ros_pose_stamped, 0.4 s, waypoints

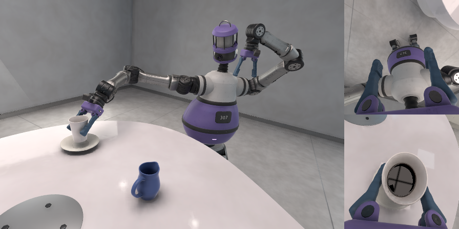R 412 -825 81, 56 -52 -64, -68 -74 0, 61. L 308 -23 322, 0 0 -100, 0 -100 0, 100. Camera 1185 -673 469, -88 28 -37, 26 96 10
right_pose: {position: {x: 0.4116, y: -0.8246, z: 0.0810}, orientation: {x: 0.844, y: -0.330, z: 0.394, w: 0.152}}
right_gripper: {position: 0.0605}
left_pose: {position: {x: 0.3076, y: -0.0227, z: 0.3223}, orientation: {x: 1.000, y: 0.001, z: 0.000, w: 0.000}}
left_gripper: {position: 0.1000}

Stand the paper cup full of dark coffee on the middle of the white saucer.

right_pose: {position: {x: 0.4103, y: -0.8235, z: 0.0630}, orientation: {x: 0.846, y: -0.325, z: 0.393, w: 0.154}}
right_gripper: {position: 0.0600}
left_pose: {position: {x: 0.3074, y: -0.0225, z: 0.3223}, orientation: {x: 1.000, y: 0.001, z: 0.000, w: 0.001}}
